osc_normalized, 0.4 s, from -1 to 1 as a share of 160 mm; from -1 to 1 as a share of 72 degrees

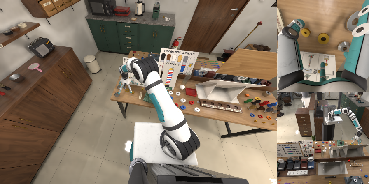R 597 335 79, 0 0 -100, 81 59 0, 149, tips 0 -83 147, 113 -37 129, 49 67 147, -48 66 147, -113 -37 129. Base. Camera 13 192 888, 54 2 -84, 3 -100 0

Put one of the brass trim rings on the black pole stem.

[0.002, -0.001, -0.036, 0.000, 0.000, 0.000, -0.54, 0.000, 0.058, -0.006, 0.000, 0.000, 0.000, -0.049, -0.068, -0.006, 0.045, -0.063, -0.006, -0.001, 0.008, -0.001, 0.000, 0.000, 0.000]
